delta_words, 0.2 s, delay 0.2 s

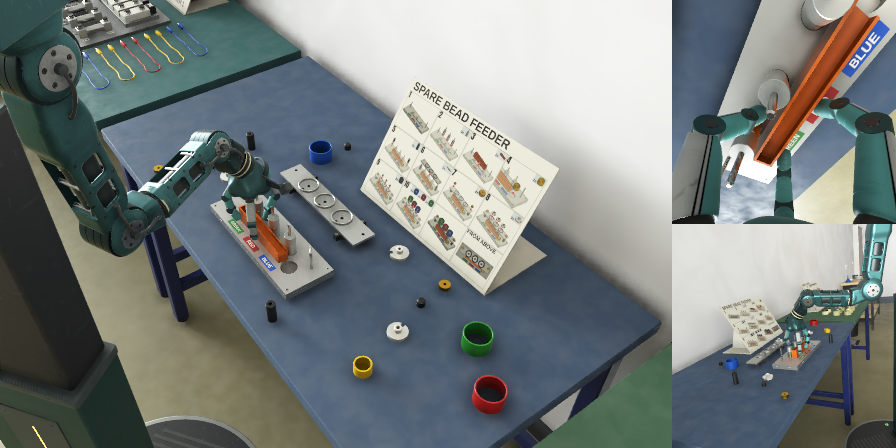R -197 1029 1107, 1 100 -2, -82 0 -57, 63, tips 0 -29 154, 39 22 153, -39 22 152. Base. Camera 1078, -1 69 73, 100 1 0

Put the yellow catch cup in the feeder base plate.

R right 4 up 72 near 11 cw 4 open 17t500486499i504503500m495503500 B500500500
